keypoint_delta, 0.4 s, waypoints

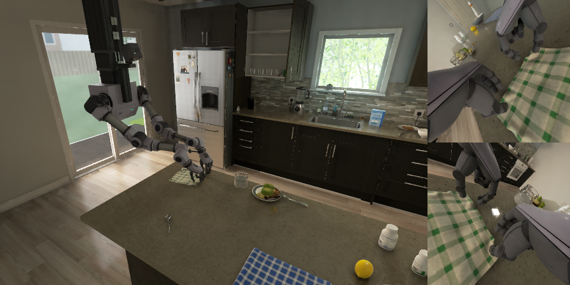R -112 820 1366, 0 100 1, 99 -1 17, 31, tips 15 24 124, 23 70 125, 5 70 125, -11 40 66, -27 38 59. L -64 824 1485, 0 100 -1, -61 1 79, 31, tips 15 -24 124, 23 -70 125, 5 -70 125, -11 -40 66, -27 -38 59. Base. Camera 852, 0 37 93, 100 0 0

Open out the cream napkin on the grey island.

R500513500495499499504499500t500500500i500500500m500500500r500500499l500500499 L501509500500501498500500498t500500500i500500500m500501500r500500500l500500500 B500500500
